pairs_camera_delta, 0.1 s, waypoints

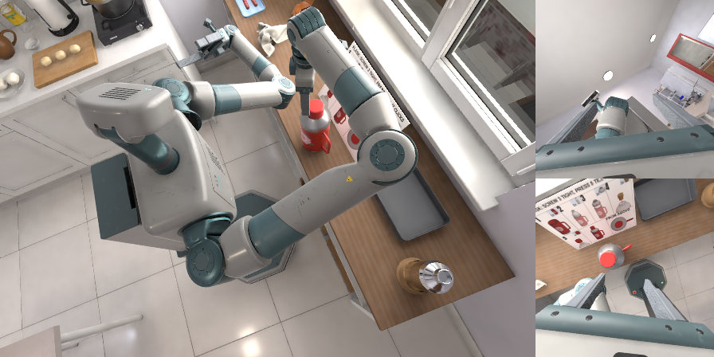R 124 -252 851, 15 32 94, -15 94 -30, 90. L -278 -438 964, -48 59 -65, -69 21 69, 128. Base. Camera 1174, -15 -32 -94

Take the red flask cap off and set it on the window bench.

R: position x=+9 y=-11 z=+13 rotation rx=+0.5 ry=+1.2 rz=+4.1 | L: position x=+46 y=+15 z=+1 rotation rx=-10.4 ry=-15.5 rz=-4.0 | base forward=+0 left=+1 turn_left=+0.0
